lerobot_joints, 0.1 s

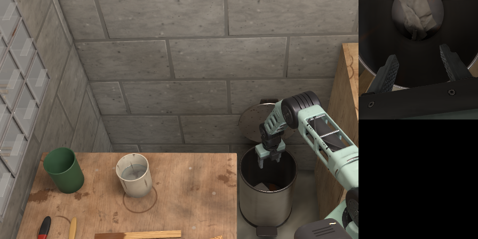R joints 21 90 1 67 -2 23 1, 735 -313 393, 0 0 -100, -35 -94 0, 66. Torso joints 531. Camera 30 560 2069, 53 -35 -77, -65 -76 -10
{"j1.pos": 20.8, "j2.pos": 89.9, "j3.pos": 0.5, "j4.pos": 67.1, "j5.pos": -1.9, "j6.pos": 23.0, "j7.pos": 1.3, "grip.pos": 60, "t1.pos": 530.9}

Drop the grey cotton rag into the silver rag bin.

{"j1.pos": 20.7, "j2.pos": 89.0, "j3.pos": 0.5, "j4.pos": 68.0, "j5.pos": -1.8, "j6.pos": 23.0, "j7.pos": 1.4, "grip.pos": 60, "t1.pos": 531.0}
